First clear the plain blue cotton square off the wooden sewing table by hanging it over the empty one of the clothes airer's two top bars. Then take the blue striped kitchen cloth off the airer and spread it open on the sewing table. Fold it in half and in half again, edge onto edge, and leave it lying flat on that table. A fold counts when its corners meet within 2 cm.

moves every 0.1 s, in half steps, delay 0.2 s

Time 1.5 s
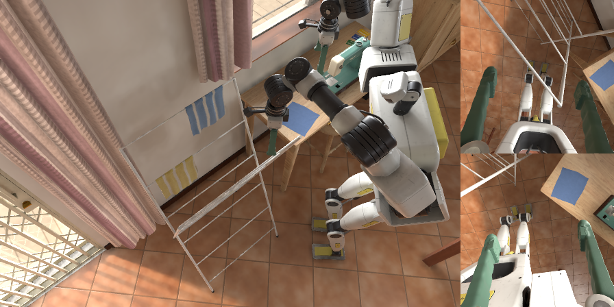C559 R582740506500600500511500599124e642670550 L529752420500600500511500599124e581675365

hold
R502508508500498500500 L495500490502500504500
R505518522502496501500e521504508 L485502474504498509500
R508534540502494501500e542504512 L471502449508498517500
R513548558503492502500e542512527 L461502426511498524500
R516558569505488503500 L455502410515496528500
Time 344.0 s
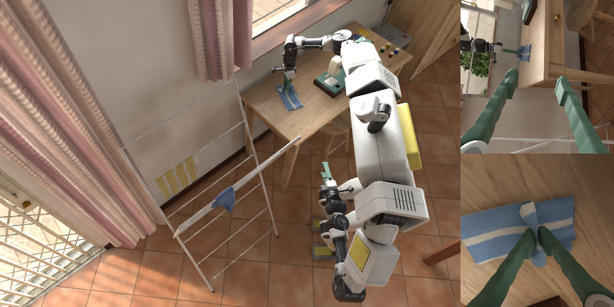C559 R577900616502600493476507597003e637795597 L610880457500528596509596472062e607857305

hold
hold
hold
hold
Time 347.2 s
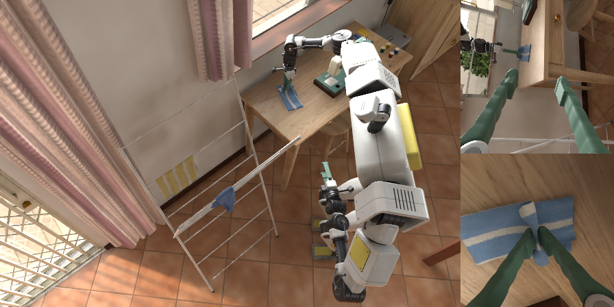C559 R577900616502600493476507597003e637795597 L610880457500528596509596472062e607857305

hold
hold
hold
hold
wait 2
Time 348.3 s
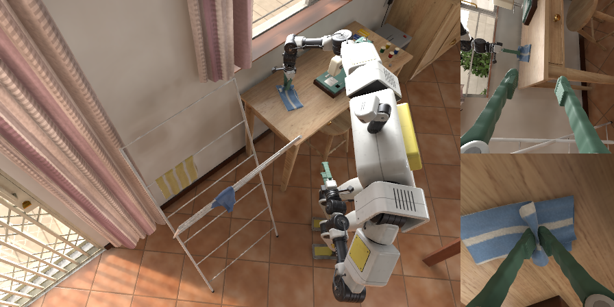C559 R577900616502600493476507597003e637795597 L610880457500528596509596472062e607857305

hold
hold
hold
hold
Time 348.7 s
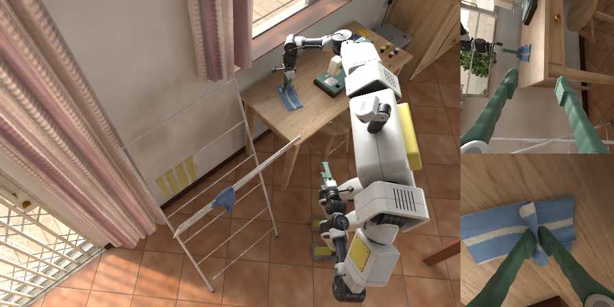C559 R577900616501600493476507597003e637795597 L610880457500528596509596472062e607857305

hold
hold
R496508507502500501500
R492514516506500501500
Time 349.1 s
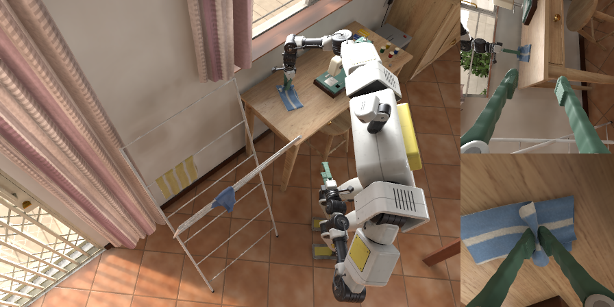C559 R577900616502600493476507597003e637795597 L610880457500528596509596472062e607857305

R490516520506500501500
R488516519506500501500
R490516520508500503500
R491514518508500503523
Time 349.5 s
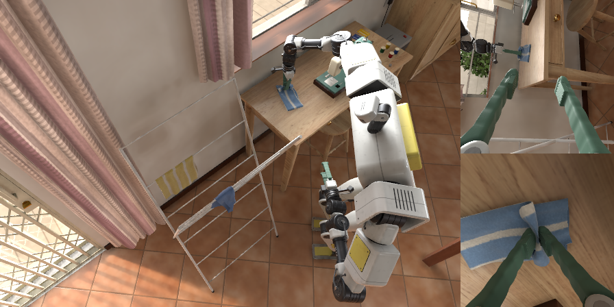C559 R576903618501600496476504597003e636797596 L610880457500528596509596472062e607857305

R495508511
hold
hold
hold
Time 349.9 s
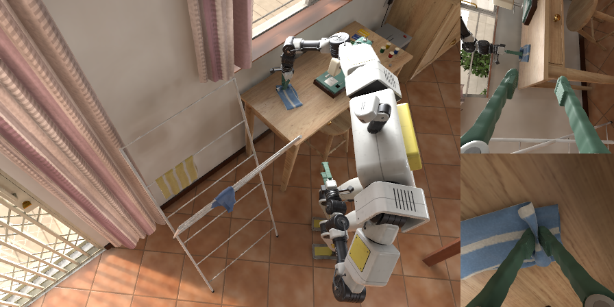C559 R574905622500600500476500597005e635799596 L610880457500528596509596472062e607857305

hold
R499500502
R497500512504500500500
R493498522509500501500
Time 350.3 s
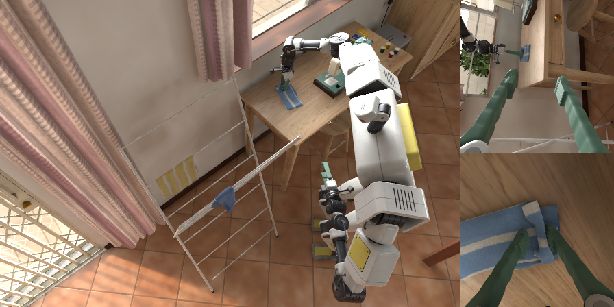C559 R574905622500600500476500597026e635798596 L610880457500528596509596472062e607857305

R493498526511500502500
R492498528510500504500
R494500529508500503500
R495500527508500503500
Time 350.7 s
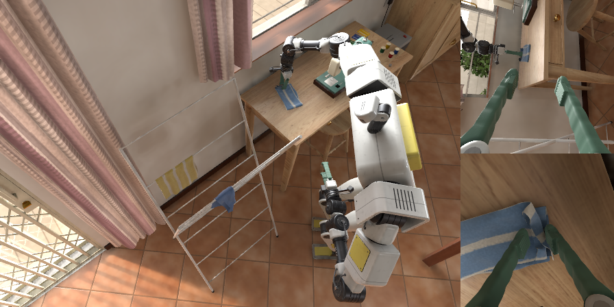C559 R573905627498600507476493597026e634798596 L610880457500528596509596472062e607857305

R495500527506500501500
R495498527504500500500
R493498526504500500500
R494494525506500501500
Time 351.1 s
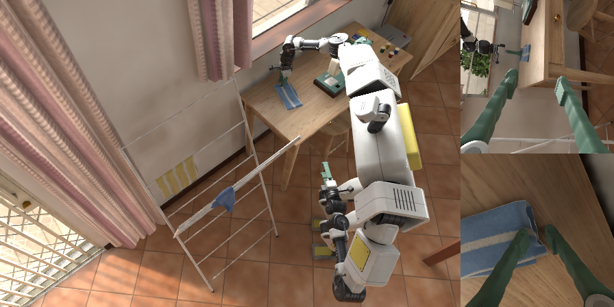C559 R571905633497599511476489596026e633799596 L610880457500528596509596472062e607857305

R499476513
R508456495500500500506
R524452470494500499500
R535458449489500498510
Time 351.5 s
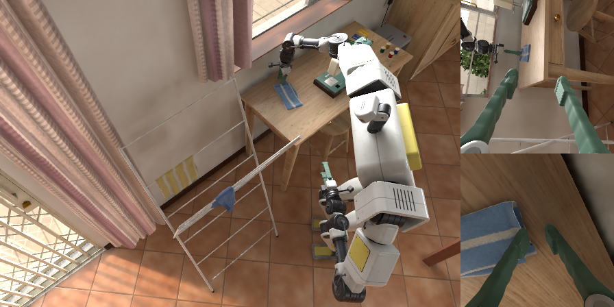C559 R571901636496599513476486596026e633799596 L610880457500528596509596472062e607857305

R537468445489500498500
R530478453490500496500
R517488473492500497500
hold
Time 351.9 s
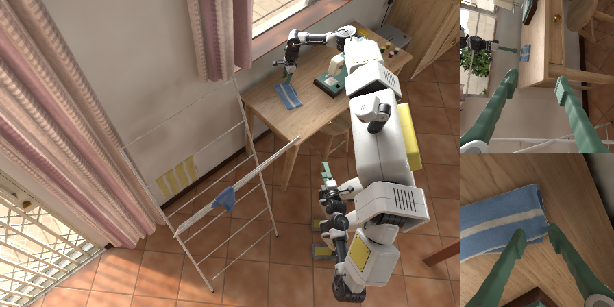C559 R578892625498600507476493597036e643789598 L610880457500528596509596473062e607857305

hold
hold
R503520514504500500480
R506540528511500502464
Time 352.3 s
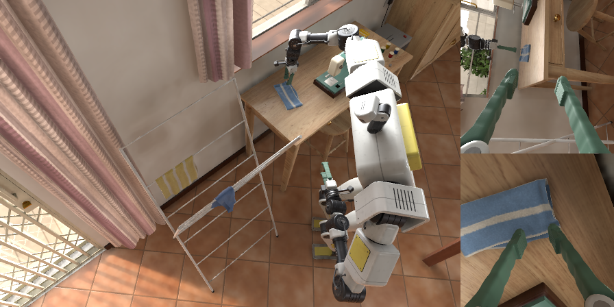C559 R579892624498600505476495597036e643788598 L610880457500528596509596472062e607857305

R506550532512500503500
R506546532510500504500
R501538524
R497530519503500502500
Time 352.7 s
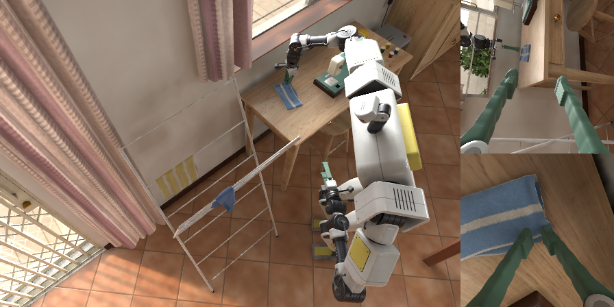C559 R580901631497599512476488596000e643791598 L610880457500528596509596472062e607857305

R497522517
R498514515
R498508515
R498506515
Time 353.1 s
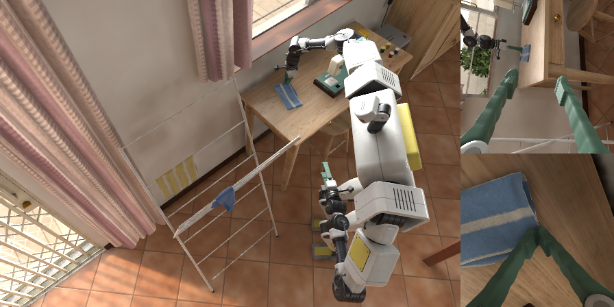C559 R580907635496599513476486596000e641795597 L610880457500528596509596472062e607857305

R495506516
R495506516
R496504514
R497500512
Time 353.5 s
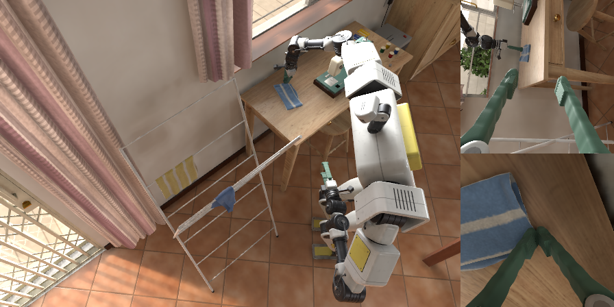C559 R579908638496599513476486596000e638797597 L610880457500528596509596472062e607857305

R499478509
R501456503
R505446489498500499500
R513450468
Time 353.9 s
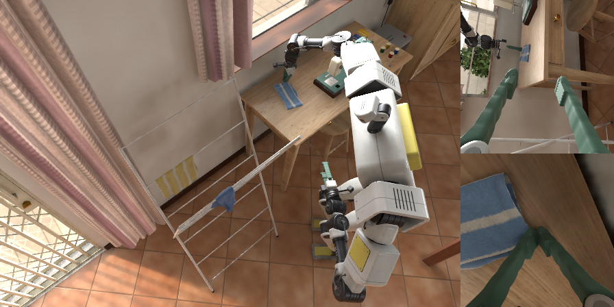C559 R578903640496599514476486596000e639795597 L610880457500528596509596472062e607857305

R520472437494500499500
R529492409492500497500
R533504395490500496500
R534504394489500498500
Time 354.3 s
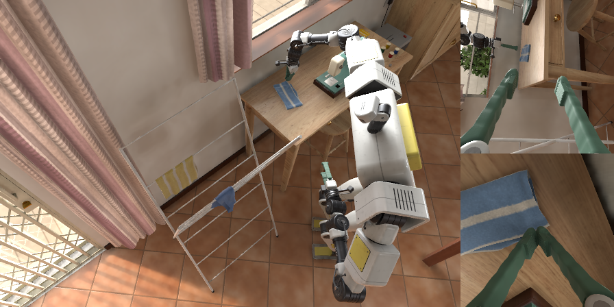C559 R582897630497599511476489596000e644788598 L610880457500528596509596472062e607857305

R534504394489500498500
R531504394489500498500
R528506402489500498500
R526510417489500498500
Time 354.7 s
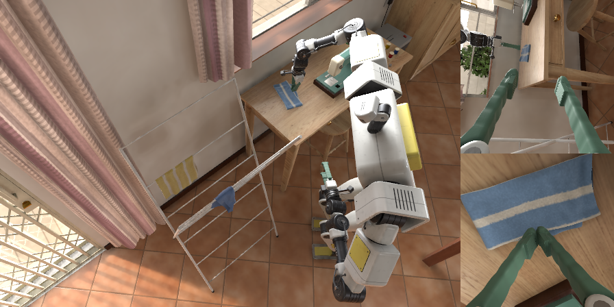C559 R589897607499600506476494597000e650780598 L610880457500528596509596473062e607857305

R517522440
R511532464
R507538478
R503536483498500499500
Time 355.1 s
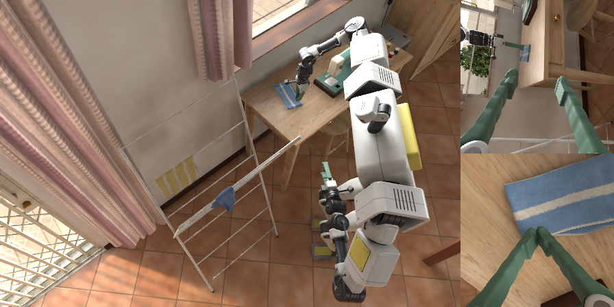C559 R594902591500600501476499597000e651778598 L610880457500528596509596472062e607857305

R501522487
R503506488
R504500486
R504500486
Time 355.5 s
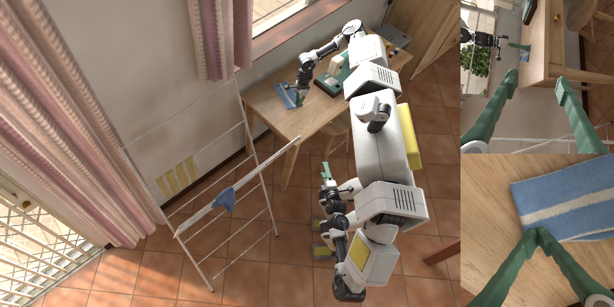C559 R594907587500600500476500597000e650782598 L610880457500528596509596472062e607857305

R503500488
R502498489
R501480494
R500462500
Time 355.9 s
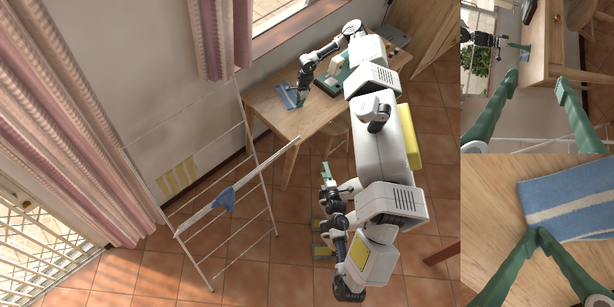C559 R595906585500600500476500597000e650782598 L610880457500528596509596472062e607857305

R495454516
R488458535e512486500
R480468551
R476474565
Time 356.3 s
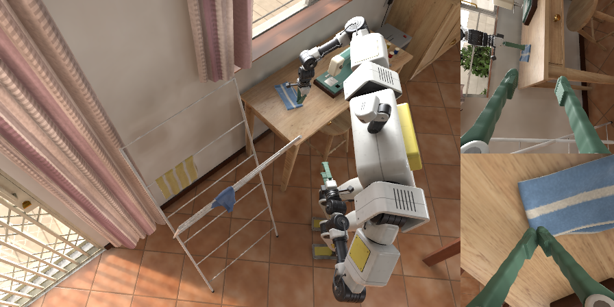C559 R594899587500600500476500597000e651777598 L610880457500528596509596473062e607857305

R476478568
R478480562
R480482551
R487488536
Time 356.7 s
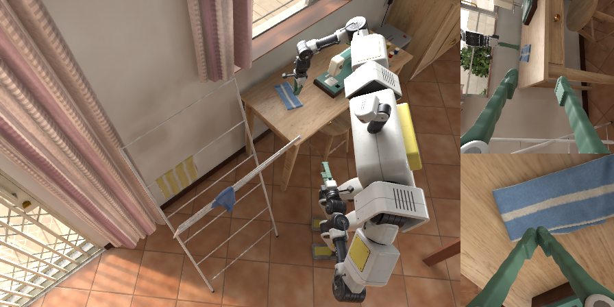C559 R589892602500600500476500597000e651778598 L610880457500528596509596472062e607858305

R493494522
hold
hold
hold
